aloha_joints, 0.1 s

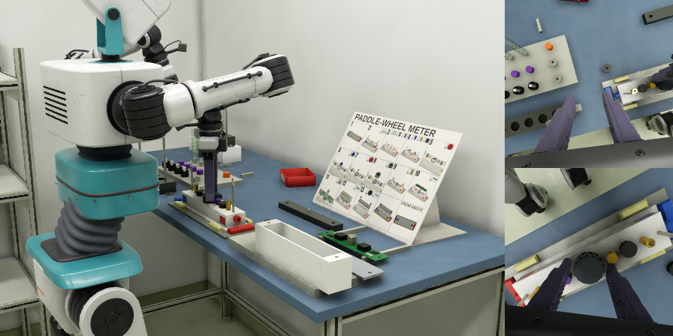R joints 101 4 -107 101 -81 72 -48, 354 44 69, 0 0 -100, 61 79 0, 57. L joints 103 72 -72 134 99 -97 53, 373 262 249, 33 -6 -94, -18 -98 0, 44. Torso joints 386. Base. Camera -457 -1385 550, 54 81 -24, 83 -55 -1
[1.796, 1.251, -1.259, 2.334, 1.720, -1.695, 0.923, 0.34, 1.770, 0.073, -1.862, 1.770, -1.422, 1.261, -0.844, 0.45, 0.386, 0.000, 0.000, 0.000]

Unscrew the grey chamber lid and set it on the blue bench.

[1.796, 1.251, -1.259, 2.334, 1.719, -1.695, 0.923, 0.34, 1.773, 0.072, -1.865, 1.770, -1.419, 1.257, -0.757, 0.48, 0.386, 0.000, 0.000, 0.000]
